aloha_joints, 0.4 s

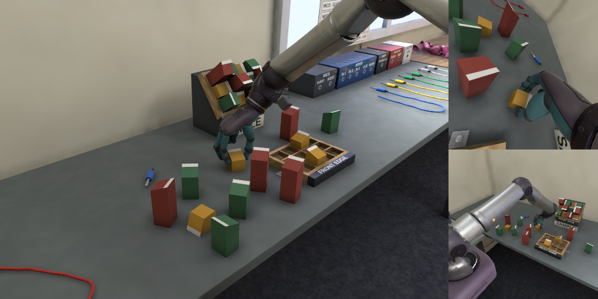R joints 9 76 0 52 -132 -52 75, 703 19 36, 0 0 -100, 40 92 0, 37, tips 15 19 124, 24 71 126, 7 71 126, -10 40 66, -21 40 59. Torso joints 755. Base. Camera 96 614 502, 65 -60 -46, -67 -74 0
[0.149, 1.319, -0.001, 0.908, -2.311, -0.916, 1.309, 0.38, 0.015, 0.019, 0.124, 0.024, 0.071, 0.126, 0.007, 0.071, 0.126, -0.010, 0.040, 0.066, -0.021, 0.040, 0.059, 0.755, 0.000, 0.000, 0.000]

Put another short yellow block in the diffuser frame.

[0.150, 1.298, -0.001, 0.935, -2.303, -0.894, 1.325, 0.19, 0.016, 0.037, 0.120, 0.022, 0.062, 0.123, 0.006, 0.063, 0.122, -0.010, 0.040, 0.061, -0.021, 0.040, 0.056, 0.755, 0.000, 0.000, 0.000]
